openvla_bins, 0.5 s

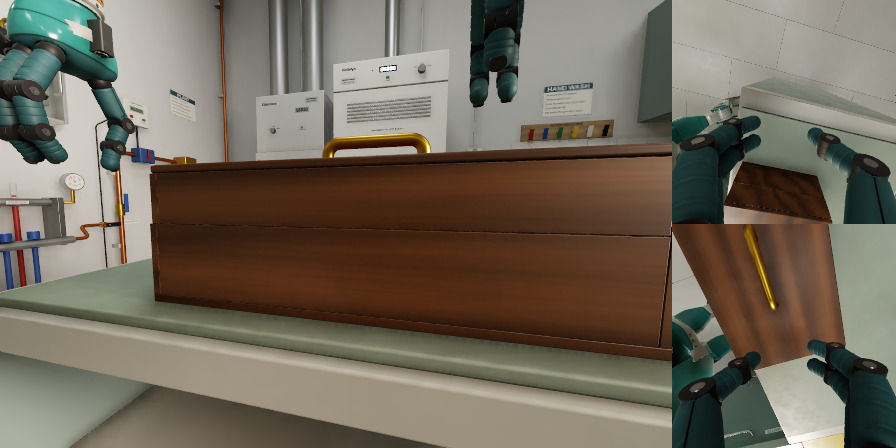R 130 -127 210, 1 100 9, 48 -8 87, 51, tips 0 -35 146, 12 34 147, -12 33 147. L -282 -79 283, 0 100 9, 5 -9 99, 51, tips 0 35 146, 12 -33 147, -12 -33 147. Base. Camera 943, 0 -100 -9

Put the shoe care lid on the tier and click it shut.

198 134 107 128 175 134 104 128 128 128 128 128 128 128 128 128 128 128 128 128 128 128 105 128 128 128 128 128 128 128 128 128 128 128 128
